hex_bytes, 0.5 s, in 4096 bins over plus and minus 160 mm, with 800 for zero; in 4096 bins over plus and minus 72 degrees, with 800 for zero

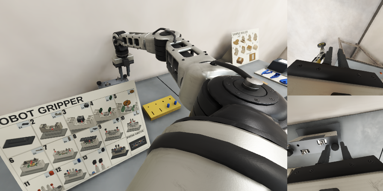R -114 368 609, 0 100 0, 85 0 52, 33. L -565 270 -299, 0 100 0, -52 1 85, 18. Base. Head -55 41. Camera 502, 0 66 75, 100 0 0

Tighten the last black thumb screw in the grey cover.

8008008008027FF7FCFFC800800800800800800D70800800800800800
